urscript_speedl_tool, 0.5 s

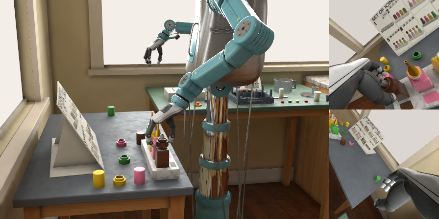R -55 310 2113, 0 100 0, -87 0 -49, 35, tips 16 22 124, 21 72 126, 4 72 125. L -7 458 1251, 0 100 1, 91 0 41, 53, tips 15 -13 124, 21 -81 125, 5 -80 125. Base. Camera 588, 0 26 96, 100 -1 0

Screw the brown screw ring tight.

speedl(in_tool([0.000, 0.000, 0.000, 0.00, 0.00, 0.00]), a=5) # right
rq_move(161) # right
set_thumb([0.000, 0.000, 0.000]) # right
set_index([0.000, 0.000, 0.000]) # right
set_middle([0.000, 0.000, 0.000]) # right
speedl(in_tool([-0.002, 0.001, -0.001, 0.01, 0.00, -1.62]), a=5) # left
rq_move(114) # left
set_thumb([0.000, 0.000, 0.000]) # left
set_index([0.000, 0.000, 0.000]) # left
set_middle([0.000, 0.000, 0.000]) # left
set_base([0.000, 0.000, 0.000])
